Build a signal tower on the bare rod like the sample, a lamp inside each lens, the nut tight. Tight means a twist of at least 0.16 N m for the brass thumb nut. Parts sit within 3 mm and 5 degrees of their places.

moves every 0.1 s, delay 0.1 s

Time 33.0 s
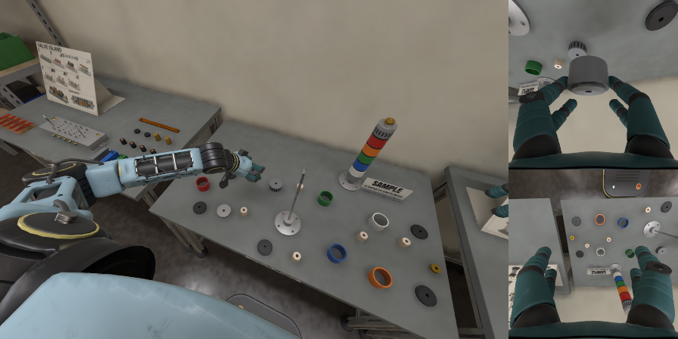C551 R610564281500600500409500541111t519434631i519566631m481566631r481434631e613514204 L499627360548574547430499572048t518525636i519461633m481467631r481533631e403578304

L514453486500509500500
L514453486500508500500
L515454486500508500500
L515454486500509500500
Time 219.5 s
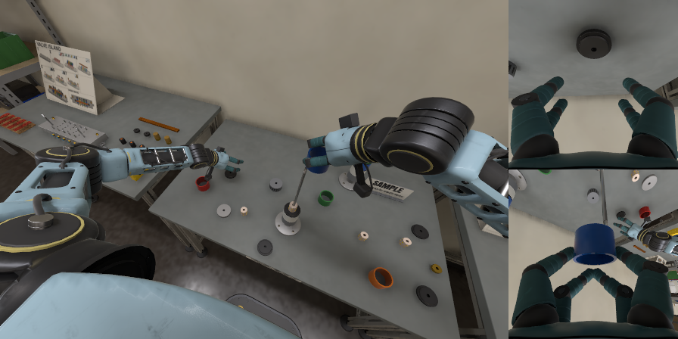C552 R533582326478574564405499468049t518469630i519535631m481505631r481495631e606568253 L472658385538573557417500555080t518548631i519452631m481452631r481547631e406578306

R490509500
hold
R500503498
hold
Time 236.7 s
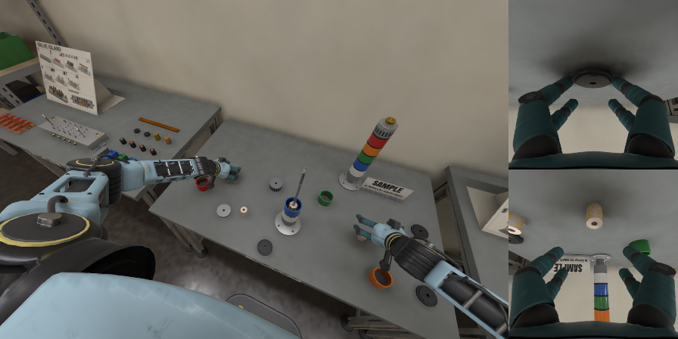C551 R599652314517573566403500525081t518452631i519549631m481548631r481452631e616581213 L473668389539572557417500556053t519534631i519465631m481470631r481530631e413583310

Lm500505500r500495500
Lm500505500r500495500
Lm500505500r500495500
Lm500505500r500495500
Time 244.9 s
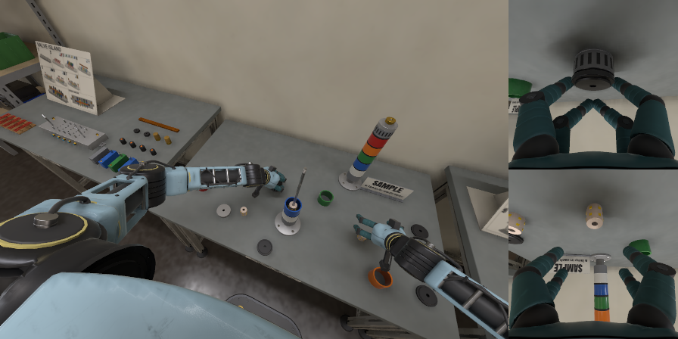C552 R598657312516573566403500524081t518452631i519549631m481548631r481452631e616585212 L523666368550572548430500571050t519532631i519466631m481494631r481506631e433595310

L499496499
hold
L500498499
hold
hold
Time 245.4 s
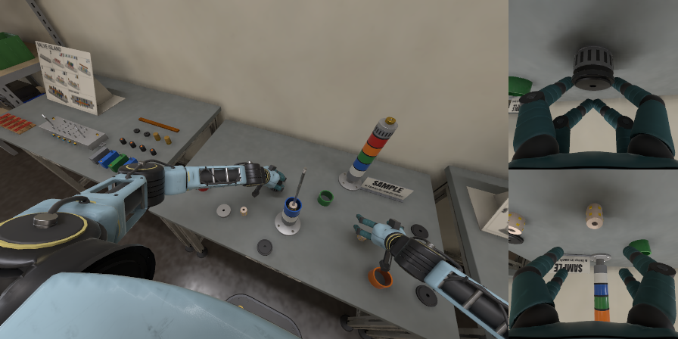C552 R598657312516573566403500524081t518452631i519549631m481548631r481452631e616585212 L523665368550572548430500571050t519532631i519466631m481494631r481506631e433595310

hold
L499499499
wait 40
L499496499
L499492499
L499484498
L500476497
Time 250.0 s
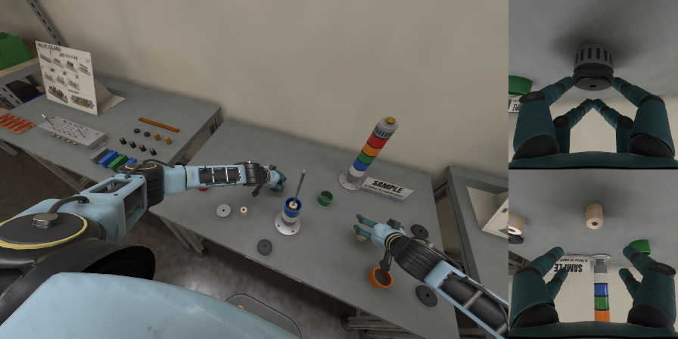C552 R598657312516573566403500524081t518452631i519549631m481548631r481452631e616585212 L523664368550572548430500571050t519532631i519466631m481494631r481506631e432594310

L501466495500502499500
L500459493500503500500t500493499i500511498m500509496r500491496
L500455490500505500500t500492499i500513498m500510495r500490495
L501453489500506500500t500491499i500515498m500512494r500488494
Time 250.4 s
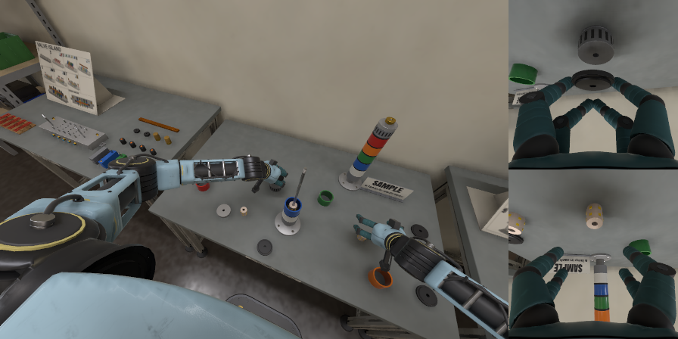C552 R598657312516573566403500524081t518452631i519549631m481548631r481452631e616585212 L523653367551572548431500573049t519532631i519466631m481494630r481506631e427589312

L501453488500506500500t500489498i500518497m500514493r500486493
L501453488500506500500t500488498i500520496m500516492r500484492
L500453488499506500500t500487497i500522495m500517490r500483490
L500452489499507500500
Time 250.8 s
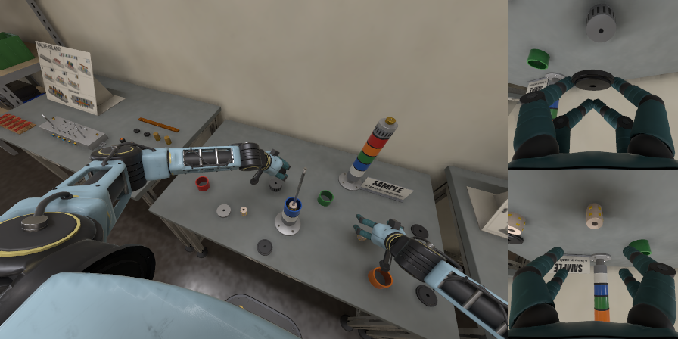C552 R598657312516573566403500524081t518452631i519549631m481548631r481452631e616585212 L524637363553572545436500577048t519531631i519467631m481495630r481505630e422582314

L501452489499507500500
L501452489500507500500m500517491r500483491
L501453488500507500500e493478505
L500453488500507500500
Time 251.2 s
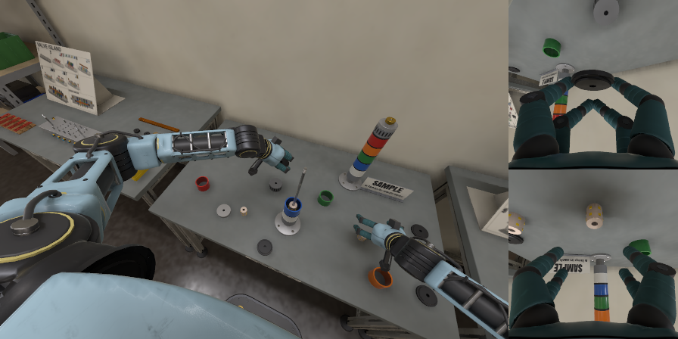C552 R598657312516573566403500524081t518452631i519549631m481548631r481452631e616585212 L524622359557572540442500581048t519531630i519467631m481495630r481505630e419576315

L500452488500507500500
L500452488499506500500
L501452489499506500500
L501453489499506500500
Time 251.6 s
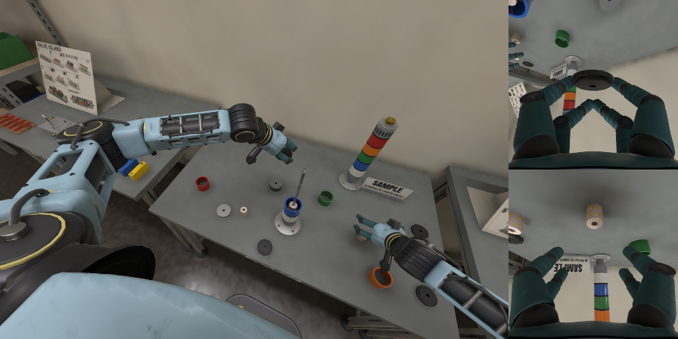C552 R598657312516573566403500524081t518452631i519549631m481548631r481452631e616585212 L524606356559572536448500585048t519531630i519467631m481495630r481505630e417569316

L502453489500507500500
L503454486500507500500
L505459478500507500500
L507467469500506500500
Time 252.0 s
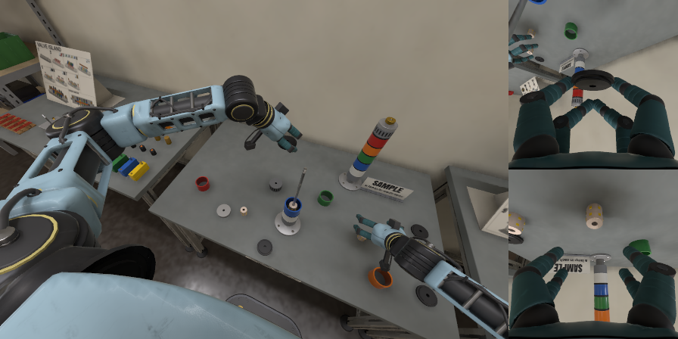C552 R598657313516573566403500524081t518452631i519549631m481548631r481452631e616585212 L525591352561572531454500589048t519531630i519467631m481495630r481505630e418564318

L510478461
L512488456500503500500
L512495454
L512500455t500489498i500519496m500515492r500485492e512498505
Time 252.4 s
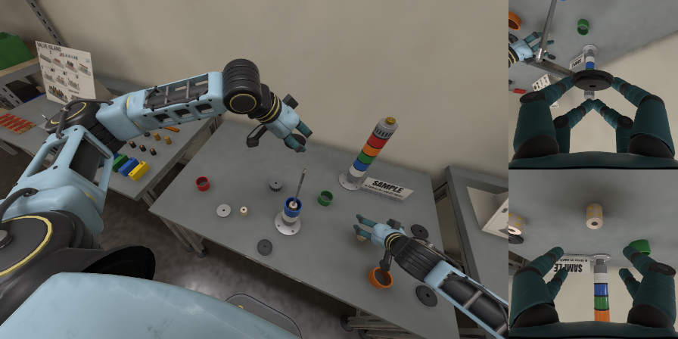C552 R598657312516573566403500524081t518452631i519549631m481548631r481452631e616585212 L528584341563572529458500591048t519531630i519467631m481495630r481505630e419563319

L509503460t500493499i500513497m500510495r500490495
L508506466t500496500i500510499m500507497r500493497
L504508478499500500500
L502509488
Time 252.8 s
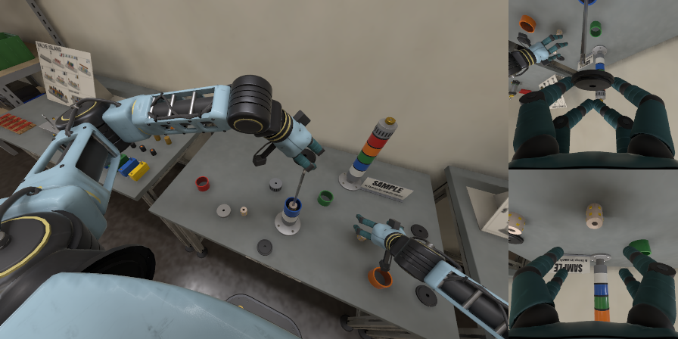C552 R598657313516573566403500524081t518452631i519549631m481548631r481452631e616585212 L532585327563572528459500591049t519532631i519467631m481494630r481506630e424563320

L500507495t500494499
hold
hold
hold
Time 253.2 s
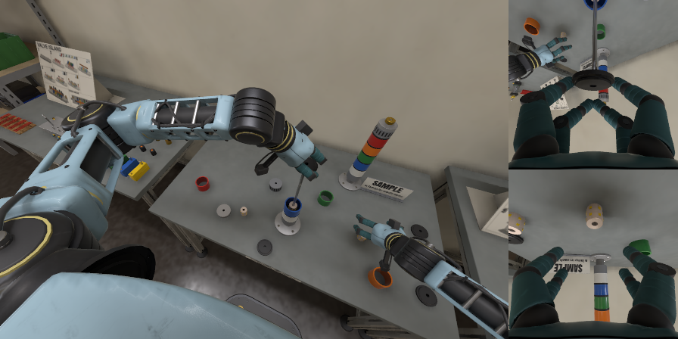C552 R598657313516573566403500524081t518452631i519549631m481548631r481452631e616585212 L533587325563573528459501591049t519532631i519467631m481494630r481506630e424564320

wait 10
L500500500
L500501500
L501502500
L501502500
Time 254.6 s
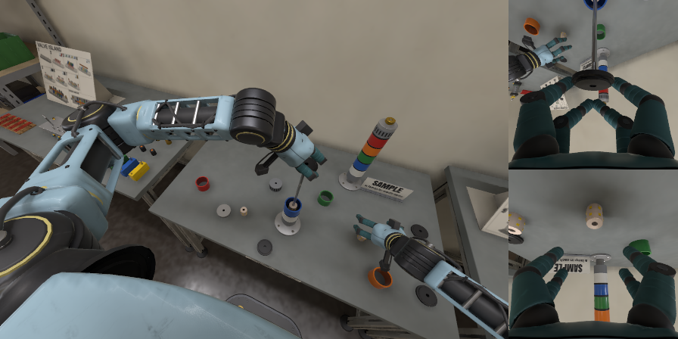C551 R599653314517573566403500525081t518452631i519549631m481548631r481452631e616581213 L534584327563573527460501592049t519532631i519467631m481494630r481506630e425560324

L500502500
L500502501
hold
L499501500
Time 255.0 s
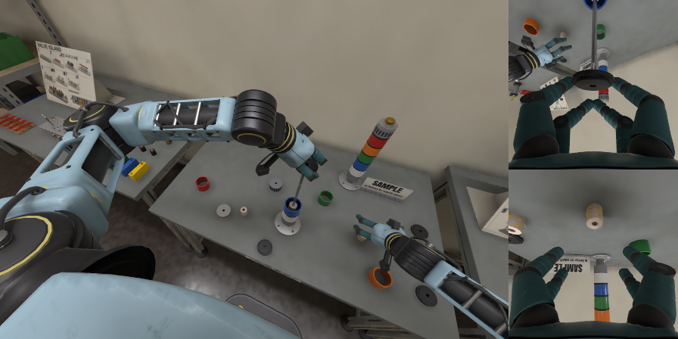C552 R598657313516573566403500524081t518452631i519549631m481548631r481452631e616585212 L533589326563573528459501591049t519532631i519467631m481494630r481506630e424564320

hold
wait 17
L498500498
hold
hold
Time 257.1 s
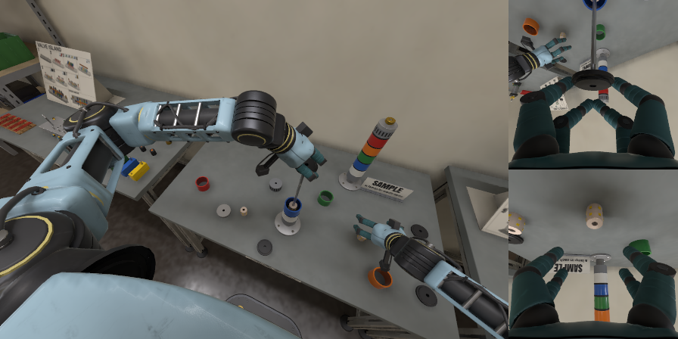C552 R598657313516573566403500524081t518452631i519549631m481548631r481452631e616585212 L533589325563573528459501591049t519532631i519467631m481494630r481506630e424564320

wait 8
L499500499
L499501499
L499502499
L499503500
L499504500
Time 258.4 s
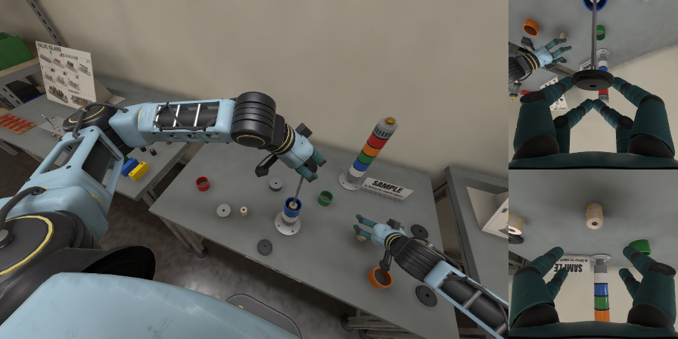C552 R598657313516573566403500524081t518452631i519549631m481548631r481452631e616585212 L533590325563573528459501591049t519532631i519467631m481494630r481506630e424565320

L499504500
L499503499
L499503499
L499504498
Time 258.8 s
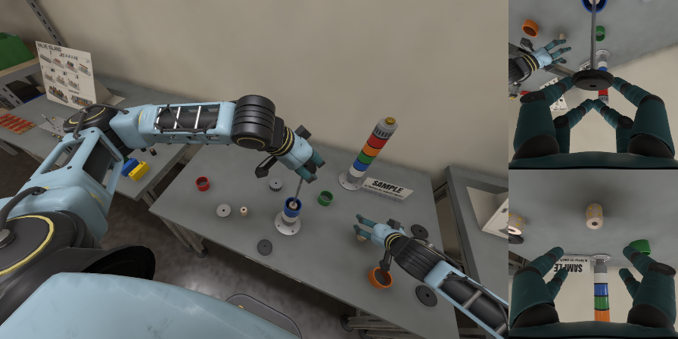C552 R598657313516573566403500524081t518452631i519549631m481548631r481452631e616585212 L533591326563573528459501591049t519532631i519467631m481494630r481506630e423565320

L499505498
L500504499
L500504499
L500504500
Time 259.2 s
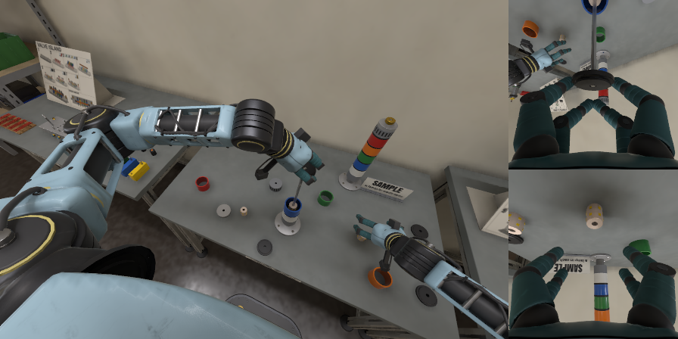C552 R598657313516573566403500524081t518452631i519549631m481548631r481452631e616585212 L533593325563573528459501591049t519532631i519467631m481494630r481506630e423566320

L499504499
L499504499
L499503499
L499503499
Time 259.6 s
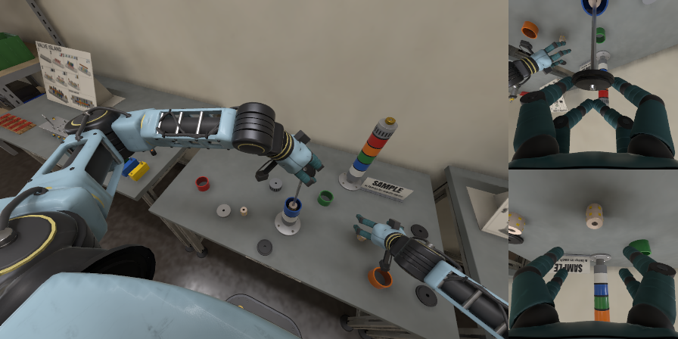C552 R598657313516573566403500524081t518452631i519549631m481548631r481452631e616585212 L533594325563573528459501591049t519532631i519467631m481494630r481506630e423567320

L499503500
L499503500
hold
hold
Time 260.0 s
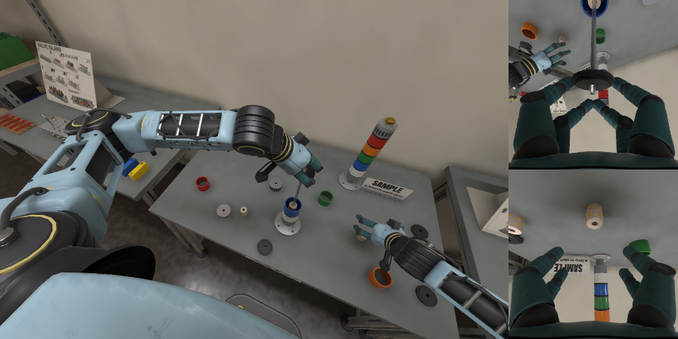C552 R598657313516573566403500524081t518452631i519549631m481548631r481452631e616585212 L533595326563573528459501591049t519532631i519467631m481494630r481506630e423567319

hold
L499501499
L499503498
L499508498
L499513498
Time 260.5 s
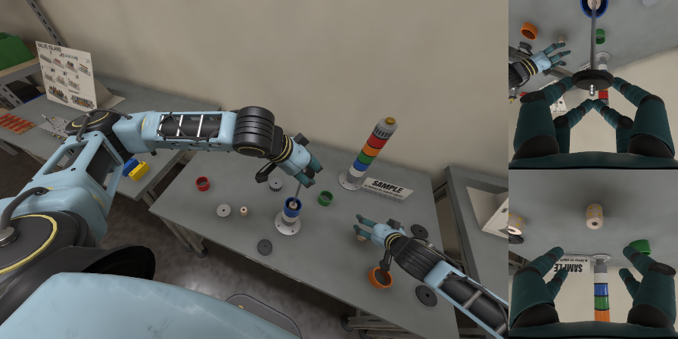C551 R599653314517573566403500525081t518452631i519549631m481548631r481452631e616581213 L534592328563573527460501592049t519532631i519467631m481494630r481506630e424563323

L499517499
L499520499
L500521499
L500522499
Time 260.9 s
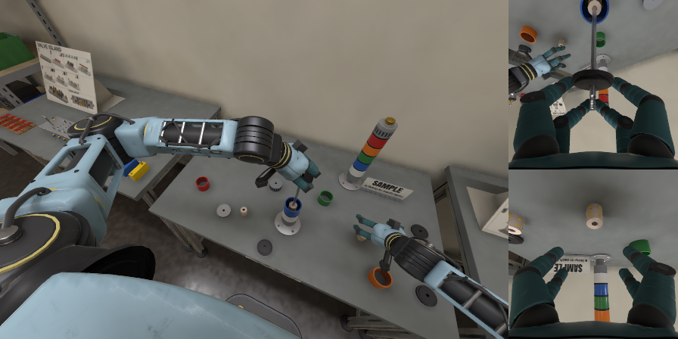C552 R598657313516573566403500524081t518452631i519549631m481548631r481452631e616585212 L533602325563573528459501591049t519532631i519467631m481494630r481506630e423570318

L499521499
L499521499
L499521499
L499521500
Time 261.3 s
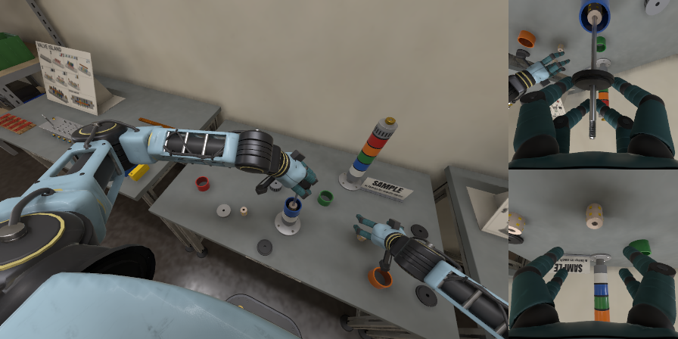C552 R598657313516573566403500524081t518452631i519549631m481548631r481452631e616585212 L533609325563573528459501591049t519532631i519467631m481494630r481506630e422574317

L499520500
L498520499
L498520499
L497520499
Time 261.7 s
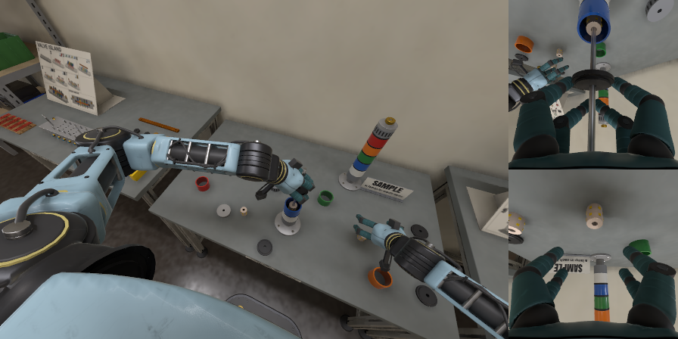C552 R598657313516573566403500524081t518452631i519549631m481548631r481452631e616585212 L533616326563573528459501591049t519532631i519467631m481494630r481506630e422576316

L498520499
L499521499
L500522499i499511498m500508496r500492496
L500522499i499510498m500507497r500493497
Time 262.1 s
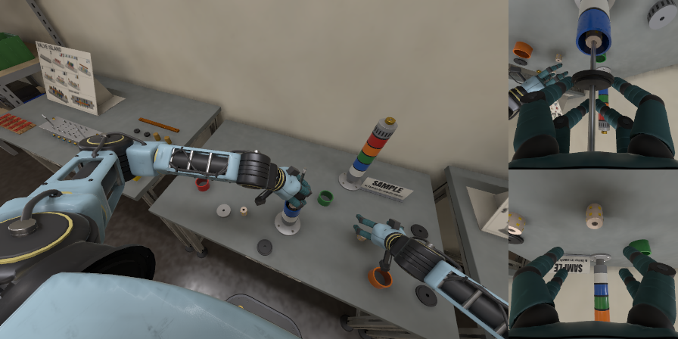C551 R599653314517573566403500525081t518452631i519549631m481548631r481452631e616581213 L534619328563573527460501592049t519532631i519466632m481494630r481506630e423575319

L500521499i499510498
L499520499i499510498
L499518499i499510499
L498516499
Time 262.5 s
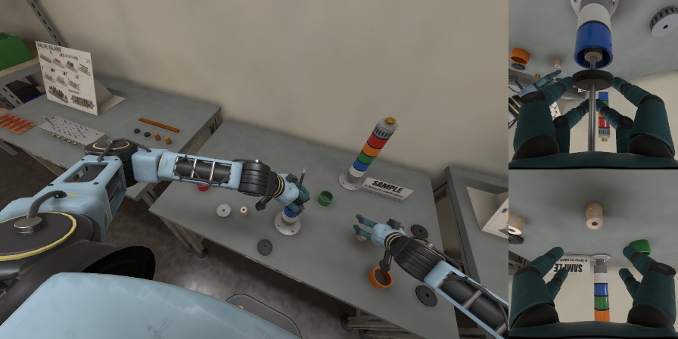C552 R598657313516573566403500524081t518452631i519549631m481548631r481452631e616585212 L533630326563573528459501591049t519532631i519467631m481494630r481506630e422582314

L498513499
L499509499
hold
Li499510498
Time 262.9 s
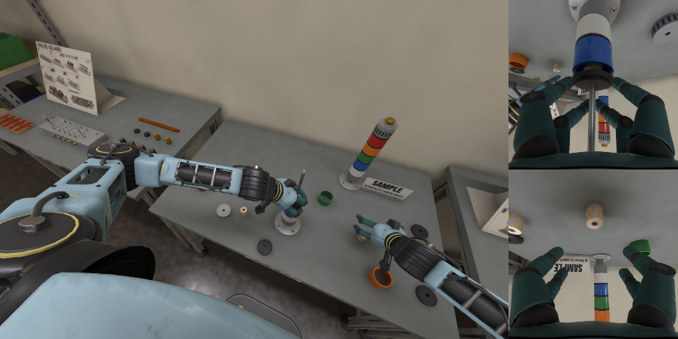C551 R599653314517573566403500525081t518452631i519549631m481548631r481452631e616581213 L534631328563573527460501592049t519532631i519466631m481494630r481506630e423580317

L499500499
hold
hold
hold
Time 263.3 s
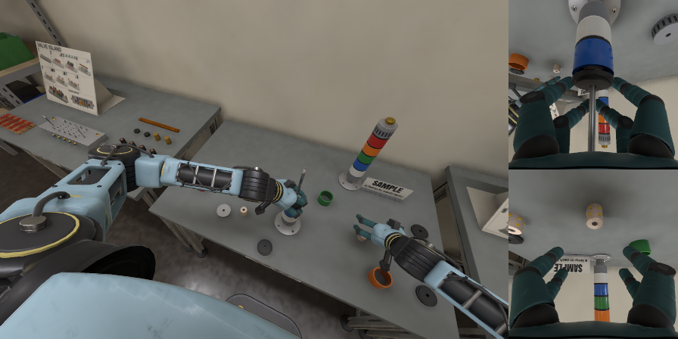C551 R599653314517573566403500525081t518452631i519549631m481548631r481452631e616581213 L534631328563573527460501592049t519532631i519467631m481494630r481506630e423580317

L499501499
hold
L499502499
L499503499
L499503499
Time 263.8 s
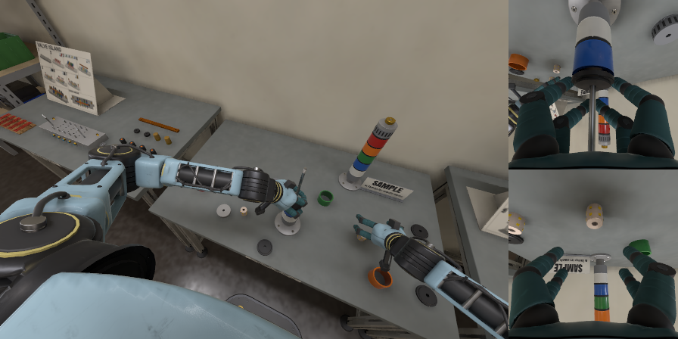C552 R598657313516573566403500524081t518452631i519549631m481548631r481452631e616585212 L533636325563573528459501591049t519532631i519467631m481494630r481506630e422584313

L499503499
L499502499
L499503499
L499503499
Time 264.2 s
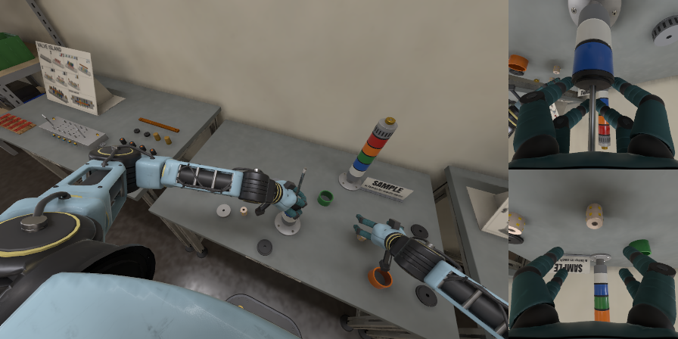C552 R598657313516573566403500524081t518452631i519549631m481548631r481452631e616585212 L533637325563573528459501591049t518532631i519467631m481494630r481506630e422585313

L499499499t500493499i499512498m500510495r500490495
L499499499t500492499i499514498m500511495r500489495
Li499513498
Li499513498
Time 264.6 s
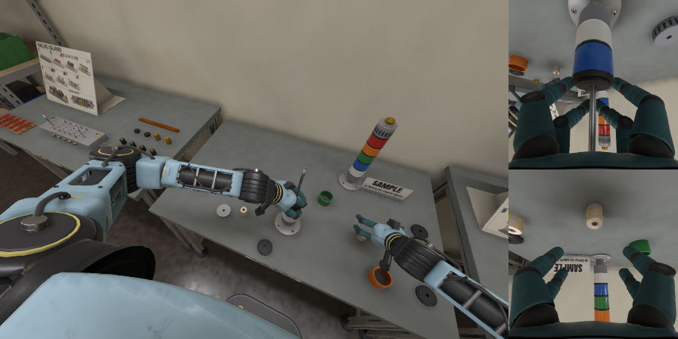C551 R599653314517573566403500525081t518452631i519549631m481548631r481452631e616581213 L534633328563573527460501592048t518531631i519468631m481494630r481506630e423581316

Li499513498
Li499513498
Lt500493499i499512498m500510495r500490495
Lt500497499i499505499m500505498r500495498
Lt500501500i500499500m500499500r500501500
Lt500503500i500497500m500497500r500503500
Lt500504500i500496500m500496500r500504500
Lt500513500i500487500m500480500r500520500
Lt500522500i500478500m500461500r500539500
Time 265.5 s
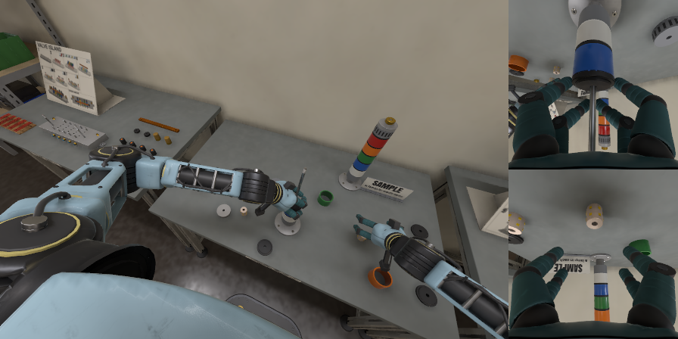C551 R599653314517573566403500525081t518452631i519549631m481548631r481452631e616581213 L534633328563573527460501592060t518538631i519462631m481487631r481512631e423581316

Lt500515500i500484500m500465500r500535500
Lt500504500i500494499
Lt500496500i500503499
Li500504500
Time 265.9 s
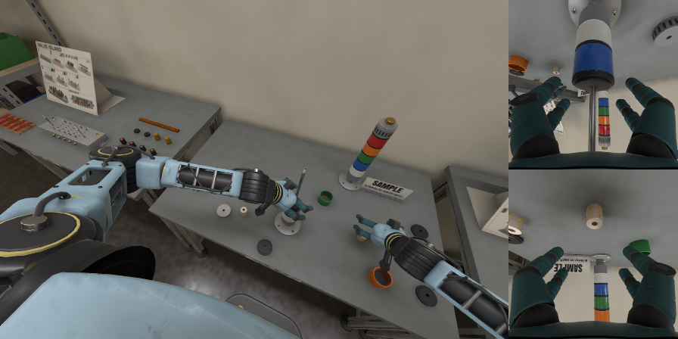C551 R599653314517573566403500525081t518452631i519549631m481548631r481452631e616581213 L534633328563573527460501592085t518550631i519449631m481454631r481546631e423581316

Li500503500m500498500r500502500
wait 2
L496499498
L493499496
L485498493
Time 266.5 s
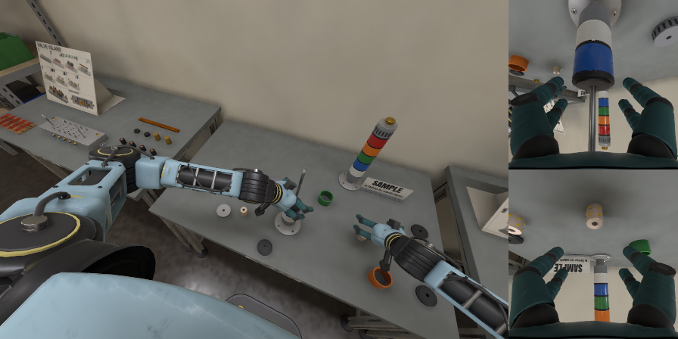C552 R598657313516573566403500524081t518452631i519549631m481548631r481452631e616585212 L532637325563573528459501591081t518548631i519452631m481452631r481548631e422585312

L478497490
L468496486
L461497484
L456500489500497500500
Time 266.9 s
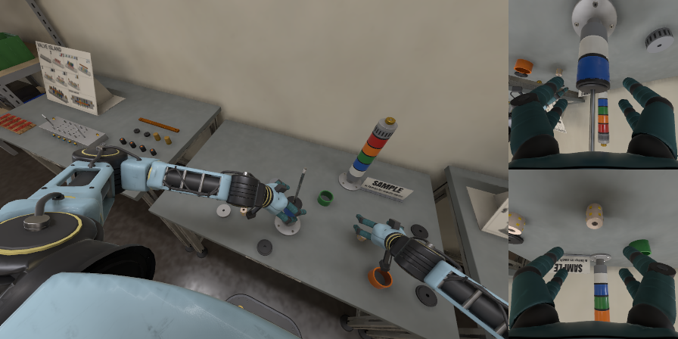C552 R598657313516573566403500523081t518452631i519549631m481548631r481452631e616585212 L523636321563572528459501591081t518548631i519452631m481452631r481548631e413582309

L454505496500494500500
L457512507500491500500
L461519516500490501500
L465524521500489501500
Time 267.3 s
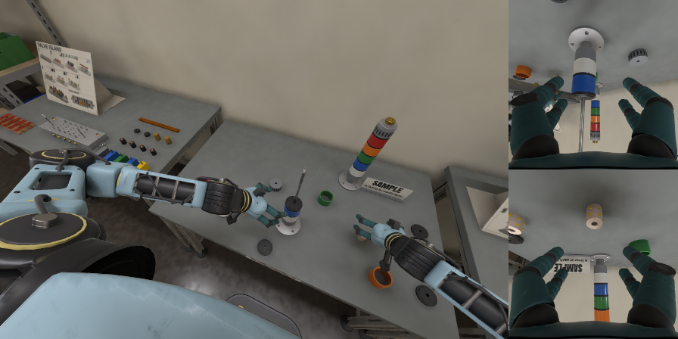C551 R599652314517573566403500525081t518452631i519549631m481548631r481452631e616581213 L510634325561572532452501588081t518548631i519452631m481452631r481548631e403574307

L466526524500489501500
L467526524500489501500
L467526525500489501500
L470523522500490500500
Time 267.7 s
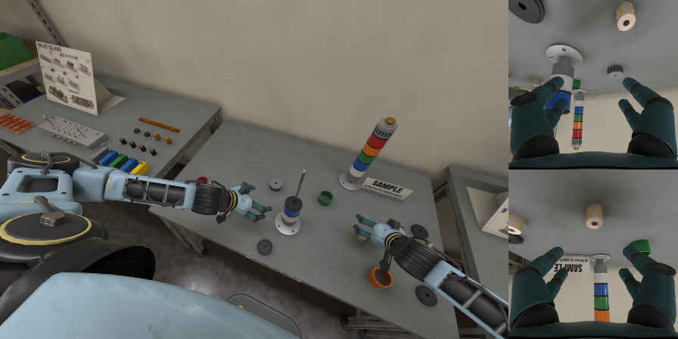C551 R599653314517573566403500525081t518452631i519549631m481548631r481452631e616581213 L500642332556573539443501582081t518548631i519452631m481452631r481548631e399573304

L475519518501492500500
L482513513501494500500
L488508509
L493504505500498501500
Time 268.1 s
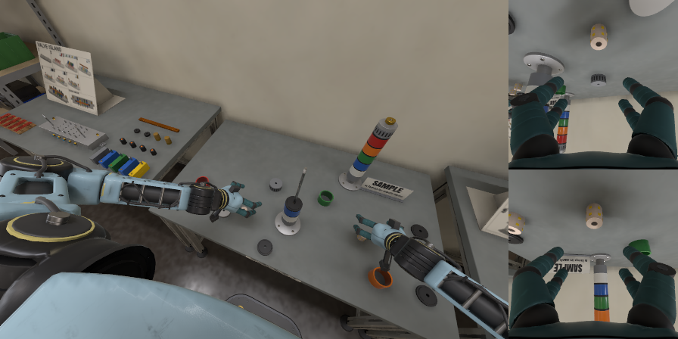C551 R599652314517573566403500525081t518452631i519549631m481548631r481452631e616581213 L492649339553573544436500577081t518548631i519452631m481452631r481548631e397572301

hold
hold
hold
hold
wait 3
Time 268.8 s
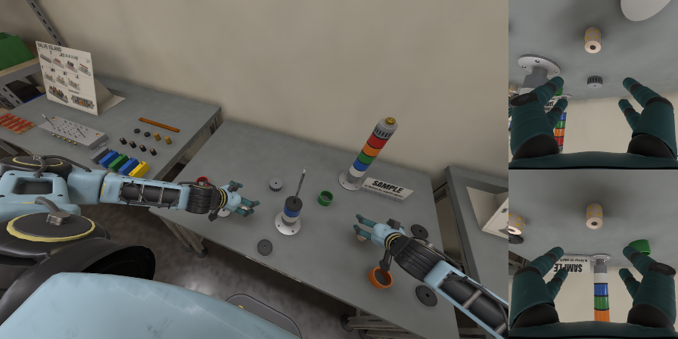C551 R599653314517573566403500525081t518452631i519549631m481548631r481452631e616581213 L491649340552573544435500576081t518548631i519452631m481452631r481548631e397572301

L501499499
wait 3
R500501499
R500504499
R500508499
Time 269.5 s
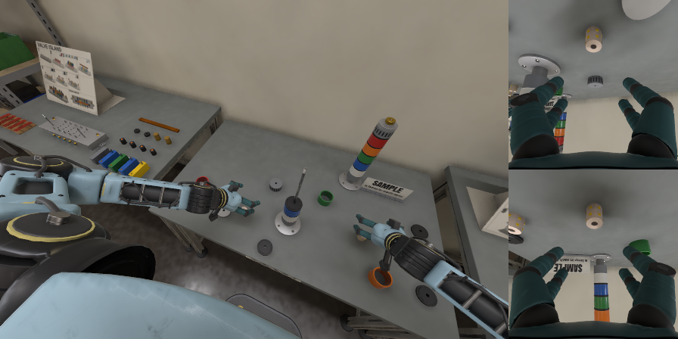C551 R599653314517573566403500525081t518452631i519549631m481548631r481452631e616581213 L491649340552573544435500576081t518548631i519452631m481452631r481548631e397572301

R500513499
R499517499
R499520499
R498521499
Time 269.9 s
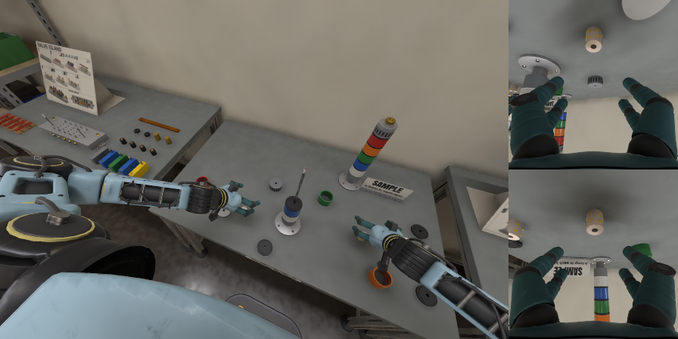C551 R599656314517573566403500525081t518452631i519549631m481548631r481452631e615583214 L491649340552573544435500576081t518548631i519452631m481452631r481548631e397572301

R499522499
R499520499
R500518499
R500513499
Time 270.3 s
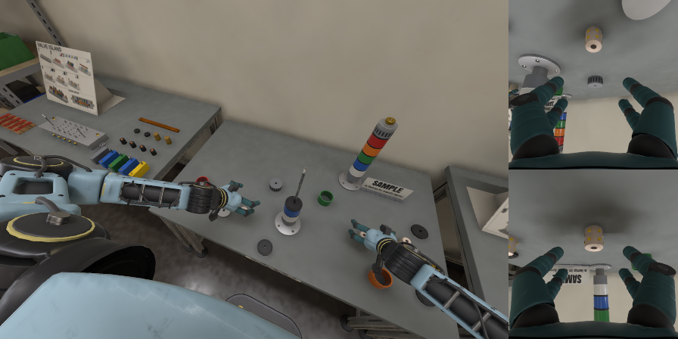C551 R599664314517573566403500525081t518452631i519549631m481548631r481452631e612587215 L491649340552573544435500576081t518548631i519452631m481452631r481548631e397572301

R500509499
R500504499
hold
hold
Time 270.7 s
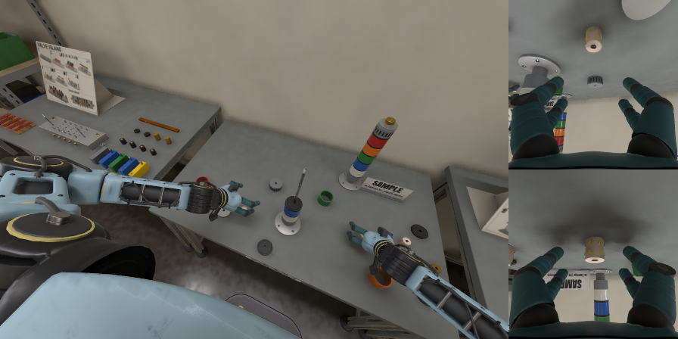C551 R599668314517573566403500525081t518452631i519549631m481548631r481452631e612588216 L491649340552573544435500576081t518548631i519452631m481452631r481548631e397572301

hold
hold
hold
R499499500
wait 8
Rt500505500i500495500m500496500r500504500
hold
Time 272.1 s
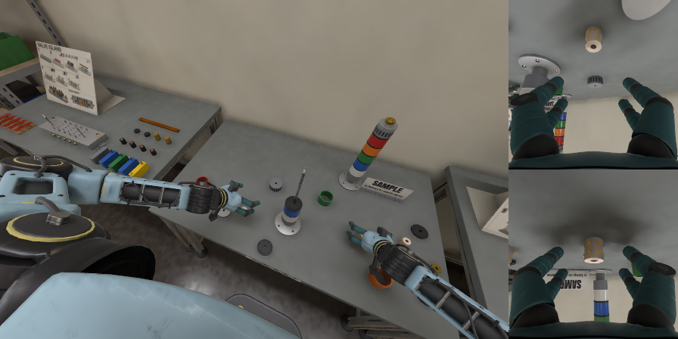C551 R598668314517573566403500525079t518453631i519548631m481547631r481453631e611589216 L491649340552573544435500576081t518548631i519452631m481452631r481548631e397572301

Rt500505500i500495500m500496500r500504500
Rt500505500i500495500m500496500r500504500
Rt500505500i500495500m500496500r500504500
Rt500505500i500495500m500496500r500504500
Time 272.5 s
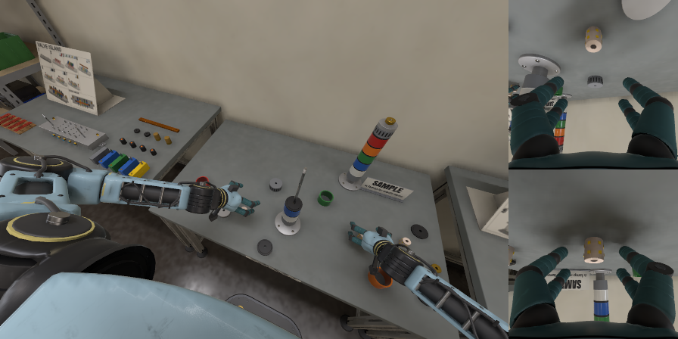C551 R598668314517573566403500525067t518459631i519543631m481543631r481457631e611589216 L491649340552573544435500576081t518548631i519452631m481452631r481548631e397572301

Rt500505500i500495500m500495500r500505500
Rt500505500i500495500m500495500r500505500
Rt500505500i500495500m500495500r500505500
Rt500505500i500495500m500495500r500505500
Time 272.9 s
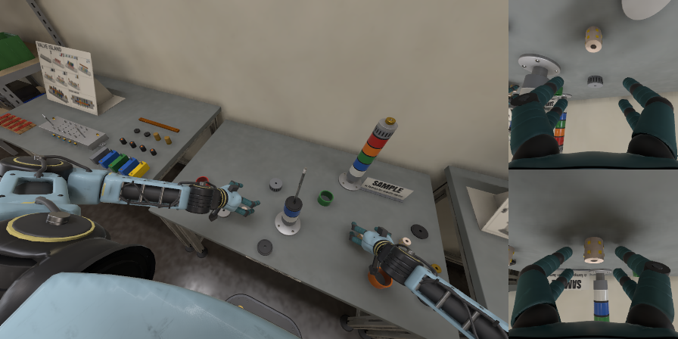C551 R598668314517573566403500525054t518465631i519536631m481537631r481463631e611589216 L491649340552573544435500576081t518548631i519452631m481452631r481548631e397572301

Rt500505500i500495500m500495500r500505500
Rt500505500i500495500m500495500r500505500
Rt500505500i500495500m500495500r500505500
Rt500505500i500495500m500495500r500505500
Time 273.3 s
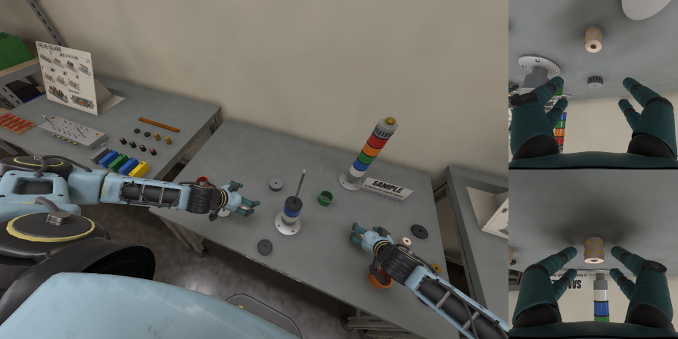C551 R598668314517573566403500525043t518471631i519531631m481532631r481468631e611589216 L491649340552573544435500576081t518548631i519452631m481452631r481548631e397572301

Rt500505500i500495500m500495500r500505500
Rt500505500i500495500m500495500r500505500
Rt500505500i500495500m500494500r500506500
Rt500505500i500495500m500494500r500506500
